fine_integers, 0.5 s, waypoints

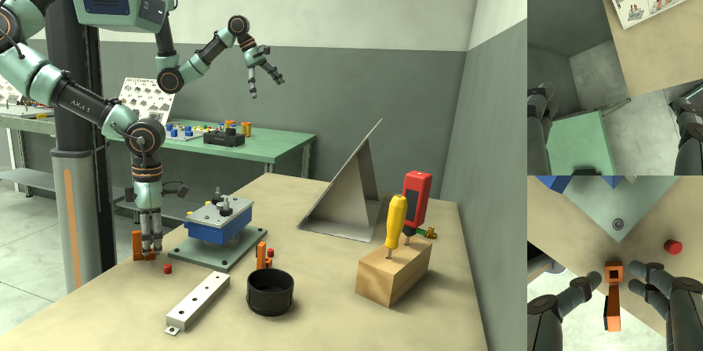R 221 -426 35, 0 0 -100, 38 -92 0, 29, tips 0 -24 145, 12 22 147, -12 22 146. L 462 259 340, 47 0 -88, -62 -71 -33, 126, tips 0 75 145, 12 -74 147, -12 -74 147. Base. Camera 453 -1171 418, 1 96 -28, 100 1 5
22071,-42594,3528,30790,6096,-23,2900,0,-2370,14525,1151,2246,14677,-1152,2234,14644,46209,25928,33971,-26652,10964,-6653,12610,0,7514,14545,1151,-7407,14654,-1151,-7407,14654,0,0,0

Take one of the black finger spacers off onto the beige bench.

32967,-41238,14369,28320,13645,-49,2908,0,-2320,14521,1151,2193,14669,-1152,2190,14642,46226,25881,33975,-26658,10964,-6655,12610,0,7516,14543,1151,-7410,14652,-1151,-7410,14652,-4,-3,-1
